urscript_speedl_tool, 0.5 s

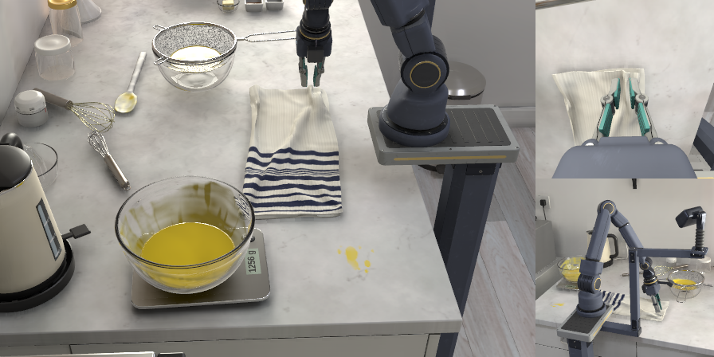R 98 830 1424, -1 97 26, 100 0 4, 15. Camera 879, 0 62 79, 100 0 0

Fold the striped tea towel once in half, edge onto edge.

speedl(in_tool([-0.003, -0.044, -0.097, 0.00, 0.00, 0.00]), a=5)
rq_move(177)
